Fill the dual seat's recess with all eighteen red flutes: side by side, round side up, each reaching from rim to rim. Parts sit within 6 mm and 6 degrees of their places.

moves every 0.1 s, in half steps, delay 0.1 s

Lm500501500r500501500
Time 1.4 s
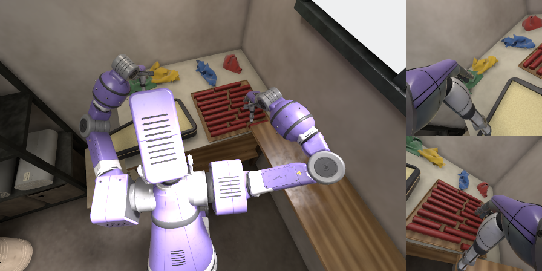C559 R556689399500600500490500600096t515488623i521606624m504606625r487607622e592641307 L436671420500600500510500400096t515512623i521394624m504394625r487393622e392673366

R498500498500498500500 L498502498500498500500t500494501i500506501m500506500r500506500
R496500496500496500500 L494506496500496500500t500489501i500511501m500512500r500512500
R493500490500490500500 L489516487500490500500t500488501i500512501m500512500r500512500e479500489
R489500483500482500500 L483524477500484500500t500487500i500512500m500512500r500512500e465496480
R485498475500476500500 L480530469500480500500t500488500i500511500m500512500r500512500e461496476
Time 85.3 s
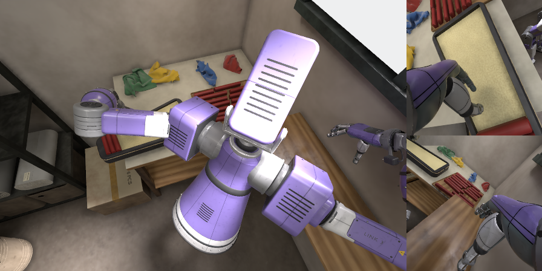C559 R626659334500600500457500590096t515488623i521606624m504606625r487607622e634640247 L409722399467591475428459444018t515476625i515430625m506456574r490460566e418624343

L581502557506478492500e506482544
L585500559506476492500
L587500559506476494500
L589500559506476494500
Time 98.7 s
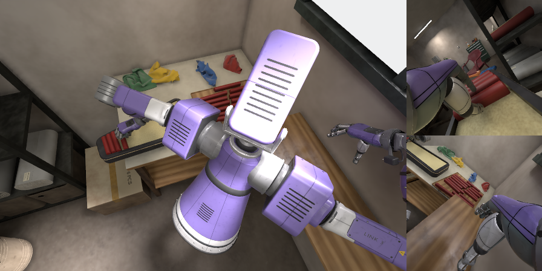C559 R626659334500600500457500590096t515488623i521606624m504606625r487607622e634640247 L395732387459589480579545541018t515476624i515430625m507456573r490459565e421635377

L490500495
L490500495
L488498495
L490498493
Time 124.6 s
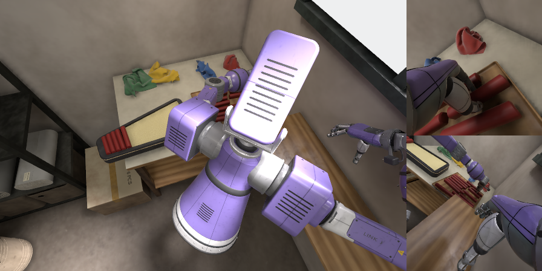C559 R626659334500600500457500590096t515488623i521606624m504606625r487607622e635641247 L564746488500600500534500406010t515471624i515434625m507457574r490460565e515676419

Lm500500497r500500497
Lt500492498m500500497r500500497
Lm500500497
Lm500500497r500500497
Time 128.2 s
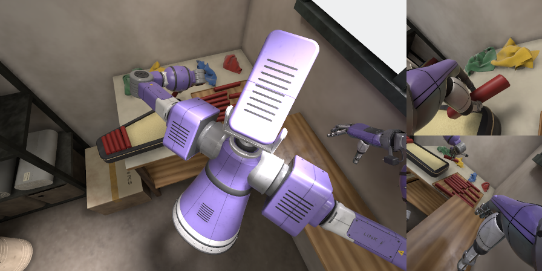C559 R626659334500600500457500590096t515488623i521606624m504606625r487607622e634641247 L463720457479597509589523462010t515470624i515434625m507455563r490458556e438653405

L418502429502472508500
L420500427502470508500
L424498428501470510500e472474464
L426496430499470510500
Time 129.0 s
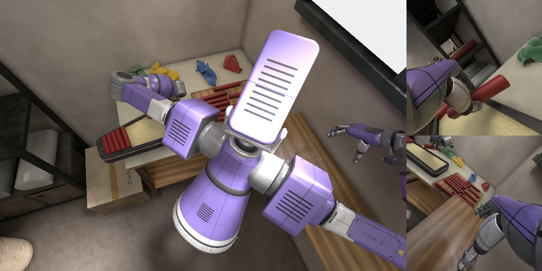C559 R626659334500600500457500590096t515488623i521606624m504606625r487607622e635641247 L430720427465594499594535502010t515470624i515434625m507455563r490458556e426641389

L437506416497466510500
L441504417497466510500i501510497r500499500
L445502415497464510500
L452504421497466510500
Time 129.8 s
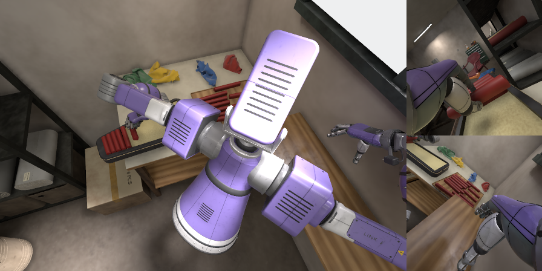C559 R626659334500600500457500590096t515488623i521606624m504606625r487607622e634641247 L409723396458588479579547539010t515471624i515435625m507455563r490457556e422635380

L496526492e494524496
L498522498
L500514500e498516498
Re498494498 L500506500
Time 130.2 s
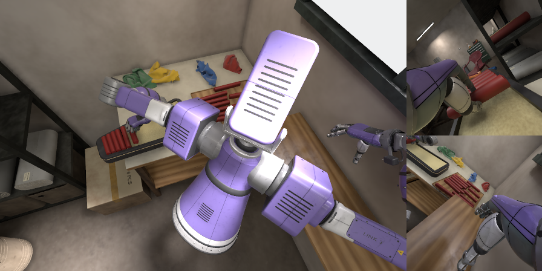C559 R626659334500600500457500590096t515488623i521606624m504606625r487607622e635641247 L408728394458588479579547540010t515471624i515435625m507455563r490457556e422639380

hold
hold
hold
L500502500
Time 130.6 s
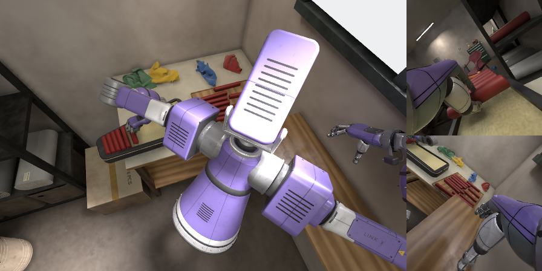C559 R626659334500600500457500590096t515488623i521606624m504606625r487607622e634641247 L408729394458588479579547540010t515471624i515435625m507455563r490457556e422640380

L498504500
L496510500e498510496
Re500500500 L496514500500498498500
L496516498e496514496
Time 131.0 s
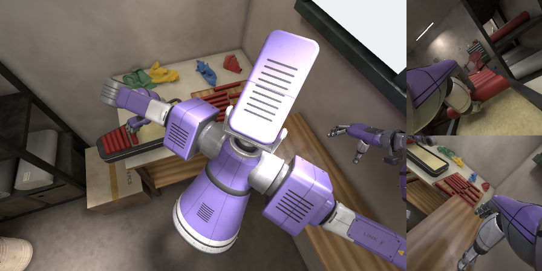C559 R626659334500600500457500590096t515488623i521606624m504606625r487607622e635641247 L408731394458588479579547540010t515471624i515435625m507455563r490457556e422641380

L498514498
L498512500e498514498
L500506500
L500502500
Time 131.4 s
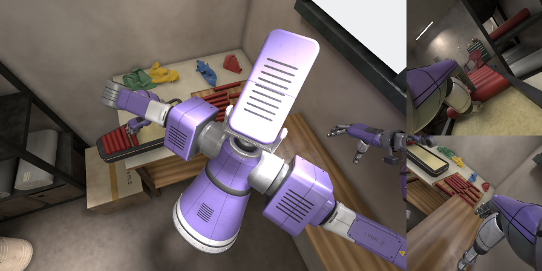C559 R626659334500600500457500590096t515488623i521606624m504606625r487607622e634640247 L407733394459589478579546541010t515471624i515435625m507455563r490457556e421643380

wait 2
L500498500t500496499i501504499
L500496500t499500500i500501500
L500494500t500501500i500499500
L500494500t500501500i500498500
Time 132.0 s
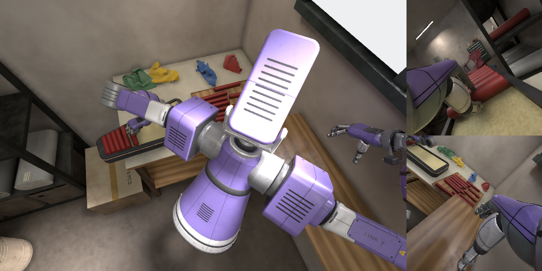C559 R626659334500600500457500590096t515488623i521606624m504606625r487607622e634640247 L407733394459589478579546541011t514472624i515435625m507455563r490457556e421643380

Lt501502500i500498500
L500498500t500502500i500498500
Lt500503500m500500502r500501501
Li500499500m500501506r500501505
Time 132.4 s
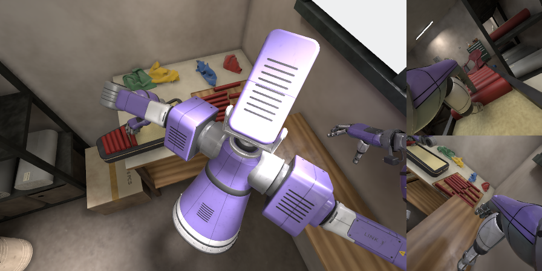C559 R626659334500600500457500590096t515488623i521606624m504606625r487607622e634640247 L407732394459589478579546541015t515474624i515432625m507455563r490457556e421643379

Li500499500m500502507r500503507
L498498498m499501507r500502507
L496498498t501501500m499500502r500501505
L494496496m500500502
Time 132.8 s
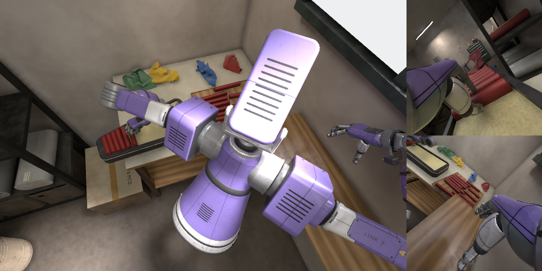C559 R626659334500600500457500590096t515488623i521606624m504606625r487607622e634640247 L407732394459589478579546541017t514476624i515430625m506457571r490460564e421643379

L492498496m500500502
L490498495r500500501
L490498495m500499502
L490498495
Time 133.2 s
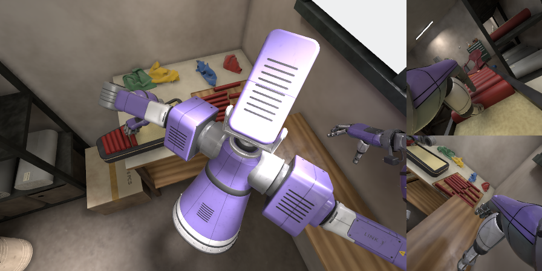C559 R626659334500600500457500590096t515488623i521606624m504606625r487607622e634640247 L406731393459589478579546541017t515476624i515430625m506457573r490460566e420642378

L492500496
L492500496
hold
L498500498
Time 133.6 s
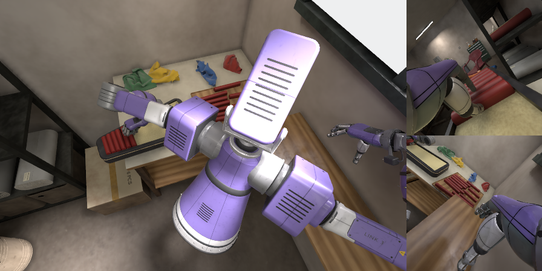C559 R626659334500600500457500590096t515488623i521606624m504606625r487607622e634640247 L404731392459589478579546541018t515476624i515430625m507457574r490460566e420641377

hold
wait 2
L500498500t500504500i500496500
L502494502
L506484502
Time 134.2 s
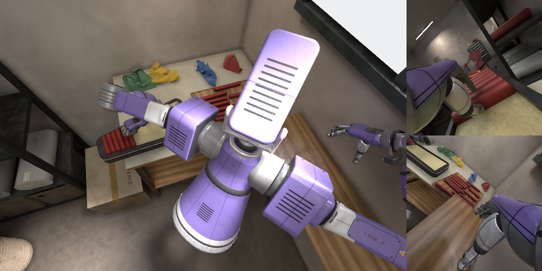C559 R626659334500600500457500590096t515488623i521606624m504606625r487607622e634640247 L404731392459589478579546541022t515479624i515427625m506456574r490460566e420641376

L508476506
L513470513500502500500
L519468525500508498500
L531474546502518496500
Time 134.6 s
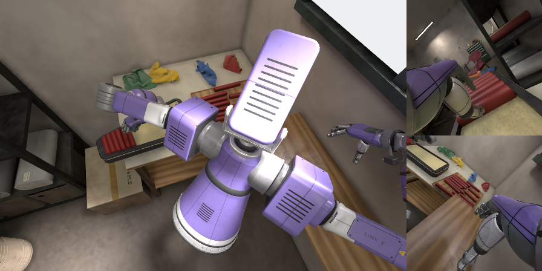C559 R626659334500600500457500590096t515488623i521606624m504606625r487607622e634640247 L406726394459589479579546540024t515480624i515426625m506456574r490460566e419640374

L542482564502528492500e503506510
L550490577502534492500
L550496579502534492500
L558500579503536490500
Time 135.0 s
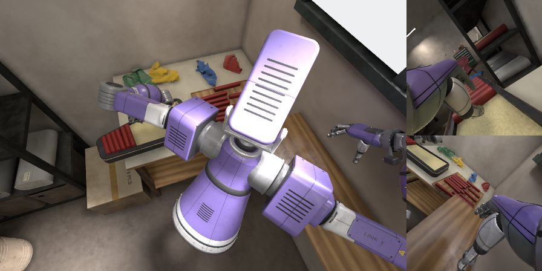C559 R626659334500600500457500590096t515488623i521606624m504606625r487607622e634640247 L416722410461591490589540521024t515480624i515426625m506456574r490460566e421641378

L562502576503536490500
L564500574502534492500
L568498576500534492500
L572498578501532490500
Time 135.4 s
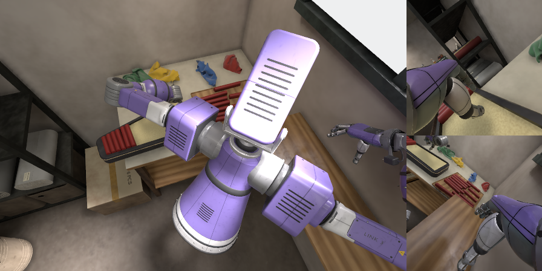C559 R626659334500600500457500590096t515488623i521606624m504606625r487607622e634640247 L428722424465594499594535501024t515480624i515426625m506456574r490460566e423643384

L576502576501532490500
L576502570500532492500
L579498564498532492500
L583494563498532492500
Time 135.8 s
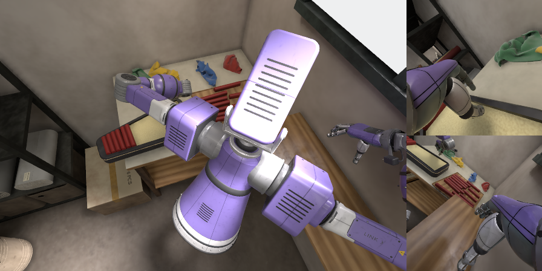C559 R626659334500600500457500590096t515488623i521606624m504606625r487607622e634640247 L444723440471596505593529479024t515480624i515426625m506456574r490460566e428647393

L587494561498530492500
L593496559498530492500
L591498555498530492500
L591498549498530492500
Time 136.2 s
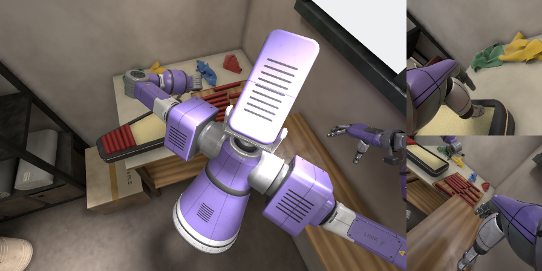C559 R626659334500600500457500590096t515488623i521606624m504606625r487607622e634640247 L462722452478597509588524459024t515480624i515426625m506456574r490460566e435651402

L594496547496530492500
L594498543496528494500e546510539
L596500541496528494500
L596498539496528494500
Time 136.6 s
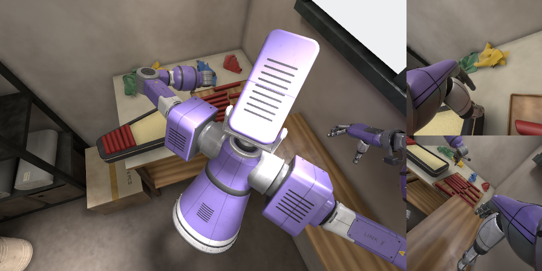C559 R626659334500600500457500590096t515488623i521606624m504606625r487607622e634640247 L482721462485598510579518441024t515480624i515426625m506456574r490460566e444654410

L598498538496528494500
L602496536496528494500e558506535
L602498532496526494500
L603498528494526496500
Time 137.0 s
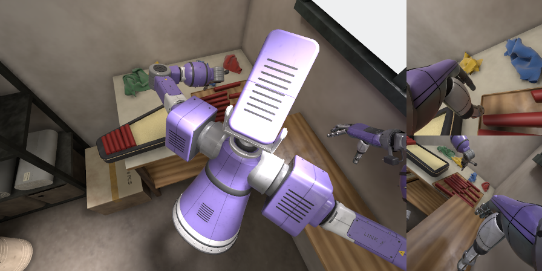C559 R626659334500600500457500590096t515488623i521606624m504606625r487607622e634641247 L506721471492599509564512424024t515480624i515426625m506456574r490460566e459656419

L601496522494526496500
L603496516496526496500
L604494512496524496500
L606496510494524496500e569500518
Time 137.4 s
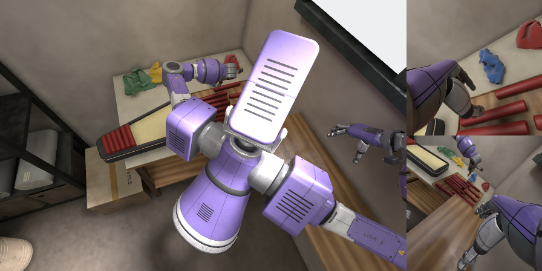C559 R626659334500600500457500590096t515488623i521606624m504606625r487607622e634641247 L525720474495600507551508415024t515480624i515426625m506456574r490460566e469658423

L600498510494524496500
L606500508494524496500
L602502506496524496500
L598506501496524496500
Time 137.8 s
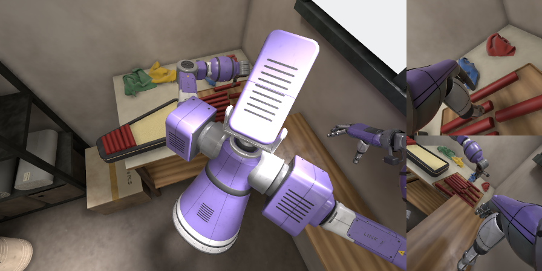C559 R626659334500600500457500590096t515488623i521606624m504606625r487607622e634641247 L547720476498600502536503407024t515480624i515426625m506456574r490460566e484658426

L584512499496522498500e562504501
L562526497496514498500
L540538498
L518550499
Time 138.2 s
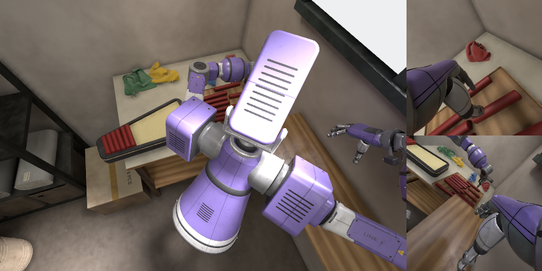C559 R627659334500600500457500590096t515488623i521606624m504606625r487607622e635641247 L563725475500600499524499403024t515480624i515426625m506456574r490460566e499661426

L504554498502500500500
L498556500
L498554502
L500548502
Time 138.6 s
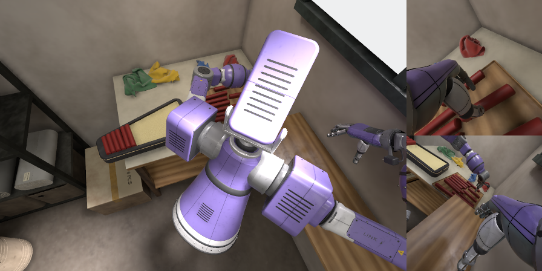C559 R626659334500600500457500590096t515488623i521606624m504606625r487607622e635641247 L564736475500600500524500403024t515480624i515426625m506456574r490460566e502667424

L500542500e510514495
L500532500
L500524502
L500518500
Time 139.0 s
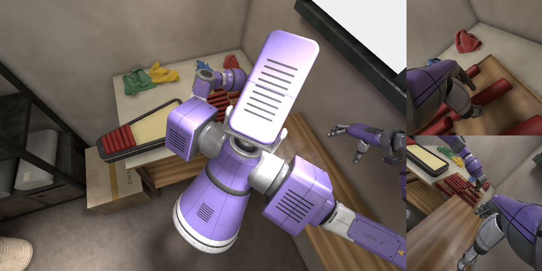C559 R626659334500600500457500590096t515488623i521606624m504606625r487607622e634641247 L564743476500600500524500403024t515480624i515426625m506456574r490460566e504670423

L500512500
L500506500
L500504500
hold
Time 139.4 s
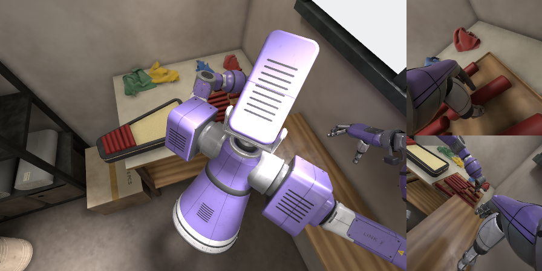C559 R626659334500600500457500590096t515488623i521606624m504606625r487607622e634641247 L564745476500600500524500403024t515480624i515426625m506456574r490460566e504671423

hold
Lt500496500i500502500
Lt500494500i500504500
Lt500494500i500504500
Lt500495500i500504500
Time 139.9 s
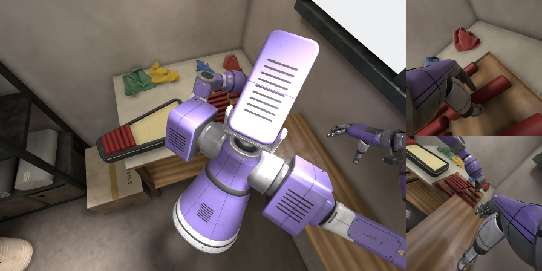C559 R626659334500600500457500590096t515488623i521606624m504606625r487607622e634641247 L564745476500600500524500403017t515475624i515429625m506456574r490460566e504671423

Lt500496500i500504500
Lt500496500i500504500
Lt500496500i500504500
Lt500496500i500504500
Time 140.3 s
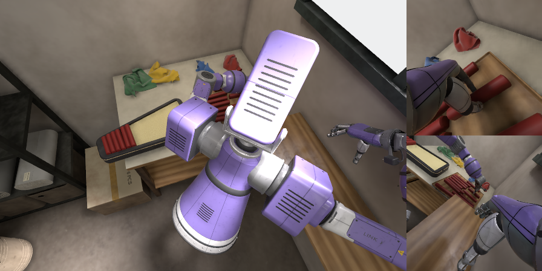C559 R626659334500600500457500590096t515488623i521606624m504606625r487607622e634641247 L564745476500600500524500403011t515471625i515433625m507456574r490460566e504671423

Lt500498499i500503499
Lt500494498i501507498m500500498r500500498
Lt500492498i501508498m500500497r500500497
Lt500491498m500500497
Lm500500497r500500497
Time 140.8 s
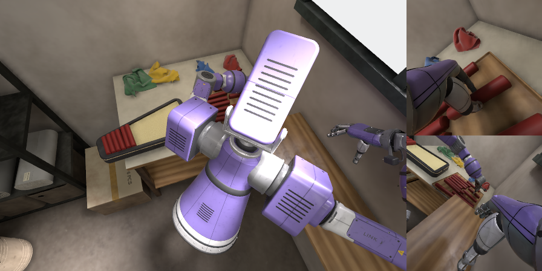C559 R626659334500600500457500590096t515488623i521606624m504606625r487607622e634641247 L564745476500600500524500403010t515470624i515434625m507456571r490460563e504671423

Lt501492498i501508498m500500497r500500497
Lm500500497
L500498500m500500497r500500497
L498492498
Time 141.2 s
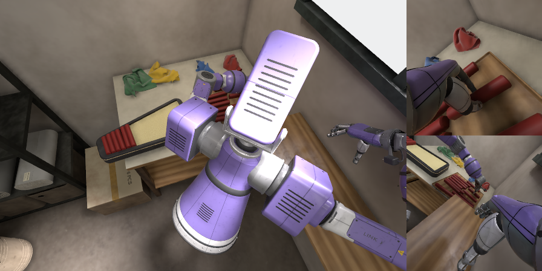C559 R626659334500600500457500590096t515488623i521606624m504606625r487607622e634641247 L564745476500600500524500403010t515470624i515434625m507456568r490460561e504671423

L498482498m500500497r500499497
L498470498
L500460500m500500497r500499498
L500452500
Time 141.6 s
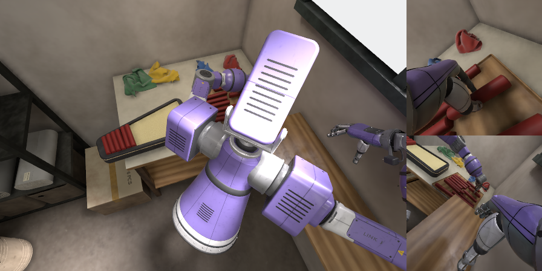C559 R626659334500600500457500590096t515488623i521606624m504606625r487607622e634641247 L563739475500600500524500403010t515470624i515434625m507456564r490459557e502668424

L500446498
L500444498m500499499r500499499e490468507
L498442500
L488446499
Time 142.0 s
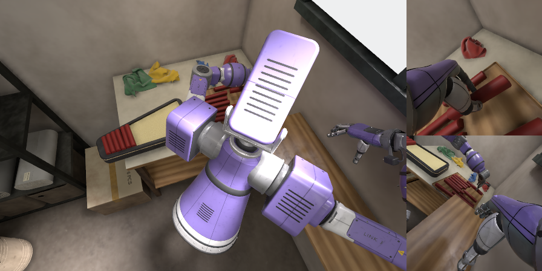C559 R626659334500600500457500590096t515488623i521606624m504606625r487607622e634641247 L563729475500600500524500403010t515470624i515434625m507456563r490458556e500664425

L472454500
L448468499502490500500
L426482498504480502500
L410490493506476502500
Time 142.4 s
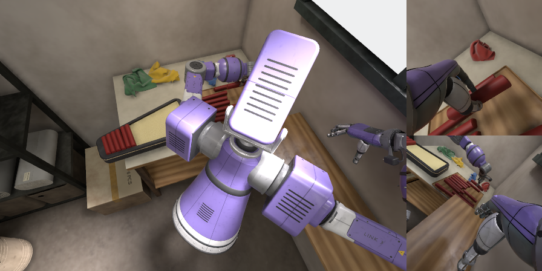C559 R626659334500600500457500590096t515488623i521606624m504606625r487607622e634641247 L556721475500600501529501404010t515470624i515434625m507455563r490457556e493660426

L398494490506474502500e426490496
L394498490506474504500
L396500492504474504500
L394498490506474504500
